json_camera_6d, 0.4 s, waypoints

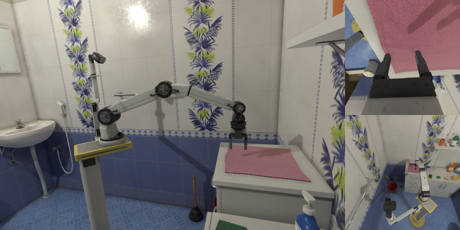R 311 150 907, 7 98 21, 95 0 -32, 55. Camera 625, -7 -97 -22
{"arm": {"position": [0.311, 0.150, 0.907], "rotation": [0.311, -0.222, 0.924, 0.948, 0.004, -0.318], "gripper": 0.055}}

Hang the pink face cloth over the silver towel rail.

{"arm": {"position": [0.314, 0.193, 0.917], "rotation": [0.312, -0.222, 0.924, 0.948, 0.003, -0.319], "gripper": 0.055}}
